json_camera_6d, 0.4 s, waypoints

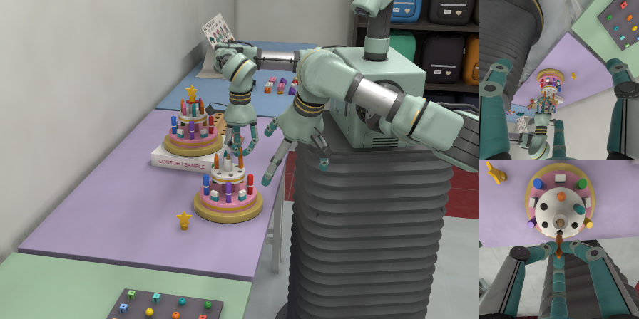R 2 -25 1558, 0 91 42, 72 -30 63, 7, tips 0 -12 146, 9 6 146, -11 6 146. L 100 -2 1154, -20 66 73, -55 54 -64, 142, tips 0 82 147, 71 -41 147, -71 -41 147. Base. Camera 831, 1 -90 -43
{"right": {"position": [0.002, -0.025, 1.558], "rotation": [-0.696, -0.302, 0.651, 0.718, -0.298, 0.629], "gripper": 0.007, "thumb": [0.000, -0.012, 0.146], "index": [0.009, 0.006, 0.146], "middle": [-0.011, 0.006, 0.146]}, "left": {"position": [0.100, -0.002, 1.154], "rotation": [0.810, 0.529, -0.253, -0.551, 0.536, -0.639], "gripper": 0.142, "thumb": [0.000, 0.082, 0.147], "index": [0.071, -0.041, 0.147], "middle": [-0.071, -0.041, 0.147]}, "base": [0.000, 0.000, 0.000]}

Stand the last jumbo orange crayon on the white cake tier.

{"right": {"position": [0.002, -0.022, 1.561], "rotation": [-0.696, -0.318, 0.644, 0.718, -0.291, 0.632], "gripper": 0.000, "thumb": [0.000, 0.000, 0.140], "index": [-0.006, -0.005, 0.136], "middle": [0.004, -0.002, 0.136]}, "left": {"position": [0.100, -0.002, 1.154], "rotation": [0.810, 0.529, -0.253, -0.551, 0.536, -0.639], "gripper": 0.142, "thumb": [0.000, 0.082, 0.147], "index": [0.071, -0.041, 0.147], "middle": [-0.071, -0.041, 0.147]}, "base": [0.000, 0.000, -0.001]}
